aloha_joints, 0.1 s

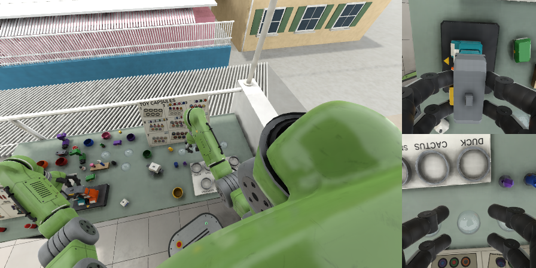R joints 7 -23 59 72 127 139 56, 443 -242 140, 0 0 -100, 43 90 0, 41, tips 18 -29 147, 18 28 146, -18 29 147, -18 -29 147. L joints 19 20 26 60 130 136 -91, 560 356 151, 0 -1 -100, 93 -37 0, 25, tips 19 21 145, 18 -21 146, -18 -21 146, -18 20 146. Torso joints 831. Base. Camera 91 -41 848, 48 -32 -82, -55 -84 0
[0.326, 0.353, 0.459, 1.046, 2.261, 2.376, -1.592, 0.20, 0.019, 0.021, 0.145, 0.018, -0.021, 0.146, -0.018, -0.021, 0.146, -0.018, 0.020, 0.146, 0.119, -0.396, 1.038, 1.249, 2.211, 2.428, 0.969, 0.33, 0.018, -0.029, 0.147, 0.018, 0.028, 0.146, -0.018, 0.029, 0.147, -0.018, -0.029, 0.147, 0.831, 0.000, 0.000, 0.000]

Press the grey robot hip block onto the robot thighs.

[0.326, 0.364, 0.431, 1.040, 2.286, 2.341, -1.569, 0.08, 0.019, -0.005, 0.133, 0.018, 0.017, 0.126, -0.018, 0.018, 0.125, -0.018, -0.019, 0.125, 0.116, -0.388, 1.036, 1.242, 2.209, 2.429, 0.971, 0.33, 0.018, -0.029, 0.147, 0.018, 0.029, 0.146, -0.018, 0.028, 0.147, -0.018, -0.029, 0.146, 0.831, 0.000, 0.000, 0.000]
